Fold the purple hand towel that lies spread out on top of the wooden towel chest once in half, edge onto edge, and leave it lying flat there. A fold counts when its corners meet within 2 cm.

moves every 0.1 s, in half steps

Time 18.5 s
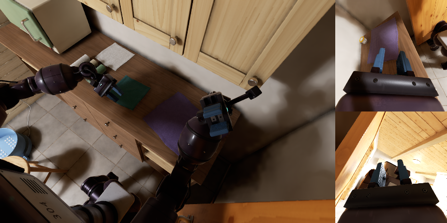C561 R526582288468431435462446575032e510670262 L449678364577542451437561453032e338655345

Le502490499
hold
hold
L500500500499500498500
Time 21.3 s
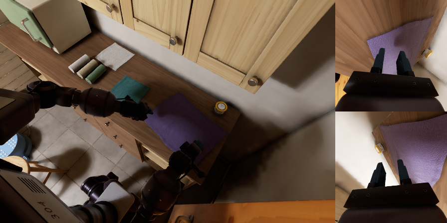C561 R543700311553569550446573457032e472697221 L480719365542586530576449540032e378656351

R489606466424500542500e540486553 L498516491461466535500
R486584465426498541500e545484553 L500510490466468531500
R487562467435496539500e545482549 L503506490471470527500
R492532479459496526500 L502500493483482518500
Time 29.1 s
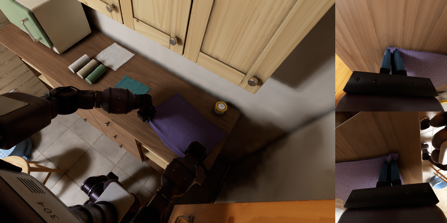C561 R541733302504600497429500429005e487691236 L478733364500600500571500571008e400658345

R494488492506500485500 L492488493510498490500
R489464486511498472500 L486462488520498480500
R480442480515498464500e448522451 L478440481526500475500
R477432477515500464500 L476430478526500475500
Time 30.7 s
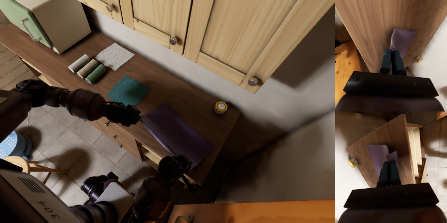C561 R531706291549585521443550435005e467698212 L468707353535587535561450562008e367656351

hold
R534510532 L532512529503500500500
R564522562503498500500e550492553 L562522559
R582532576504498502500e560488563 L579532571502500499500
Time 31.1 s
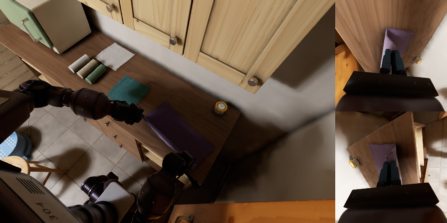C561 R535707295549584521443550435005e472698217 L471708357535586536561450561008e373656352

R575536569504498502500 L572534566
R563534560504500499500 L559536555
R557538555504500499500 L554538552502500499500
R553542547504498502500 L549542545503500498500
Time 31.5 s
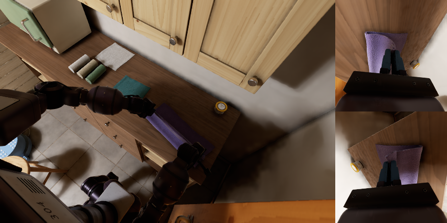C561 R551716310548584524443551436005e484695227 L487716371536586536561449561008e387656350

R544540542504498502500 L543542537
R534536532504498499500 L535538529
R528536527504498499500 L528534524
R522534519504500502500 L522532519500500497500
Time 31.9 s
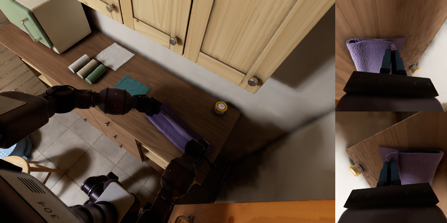C561 R558723316547584527443552436005e491692232 L493724377536585537560448560008e397658346

R515524514504500502500 L515524514
R506514505 L508514507
hold
hold
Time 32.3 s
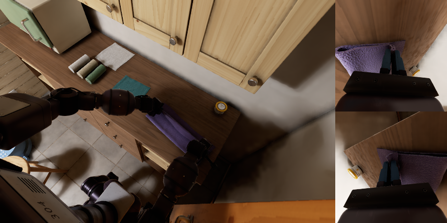C561 R561727319546584528443553437005e492691234 L496728380537585537560447560008e400659344

hold
R500500500500500500512 L500500500500500500509
hold
hold
L500500500
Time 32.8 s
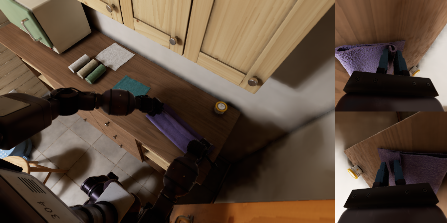C561 R561727319546584528443553437017e492691233 L496728380537585537560447560017e400659345

hold
hold
R505498504502500499513 L504498505503500498513
R512494513505498494500 L512494513506500495500
R520490520509498488511 L519490518510500490510
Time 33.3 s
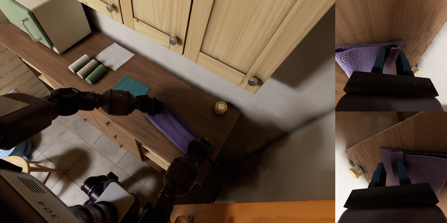C561 R562727320548583530444555438030e493691234 L497728381539584539559445559030e401659344

R523486523512500486500 L524484522513500488500
R520476520510500487500 L518476521512500489500
R514464515506500491500e499496508 L514462515508500491500
R502448503502500493500 L501448504
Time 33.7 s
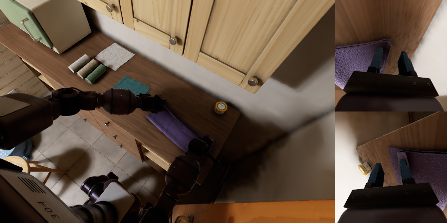C561 R566722324554576535449563441041e494690235 L501722385545577545555436555040e401658345

R488438491499502496500 L488436491
R475432474496502495500 L475432477
R463434461496502495500 L461434459
R449442449498502497500 L447442447
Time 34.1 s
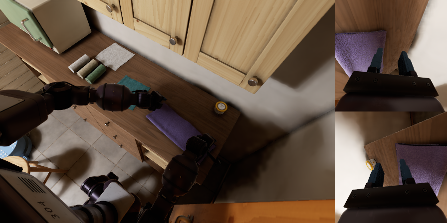C561 R563710321557575534450564441041e491692232 L498711382546577545554436554040e392655350

R440452440496502498500 L440452440
R440466437e447520457 L440466440e436498511
R448478444 L446478445e445498507
R463488461 L460488460
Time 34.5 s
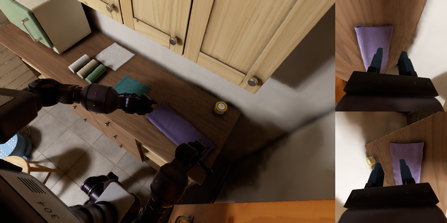C561 R550700307558575532451564441041e481696224 L485701369546576545554436554040e379654352

R481496482 L480498480
hold
hold
hold
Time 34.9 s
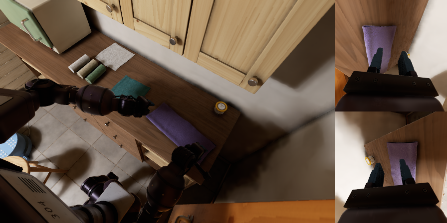C561 R547700305558575532451563440041e479696222 L482701366545577545554436554040e376655352

hold
hold
R500500500 L500500500
hold
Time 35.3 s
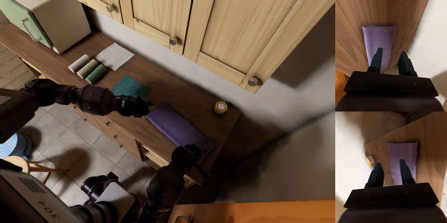C561 R547700305558575532451563440041e479696222 L482701366545577545554436554040e376655352

hold
hold
hold
hold
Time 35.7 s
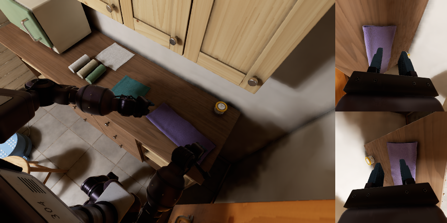C561 R547700305558575532451563440041e479696222 L482700366545577545554436554040e376655352

hold
hold
hold
hold
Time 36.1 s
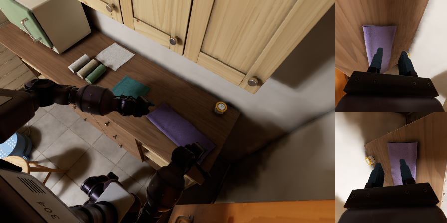C561 R547700305558575532451563440041e479696222 L482700366545577545554436554040e376655352

done
